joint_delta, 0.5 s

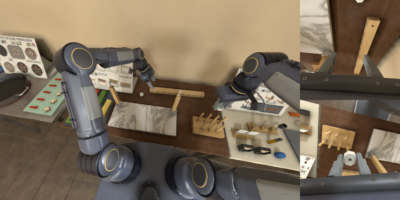R joints 3 -4 9 109 -19 78 -6, 337 -259 309, 0 1 -100, -28 96 1, 31. L joints 0 43 12 80 -4 56 -78, 548 71 176, 0 -42 -91, 100 1 -1, 64. Torso joints 530. Base. Camera 43 11 731, 55 9 -83, 16 -99 0

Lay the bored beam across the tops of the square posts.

R579430401406492594418488 L403685487319481486573500 B500500500
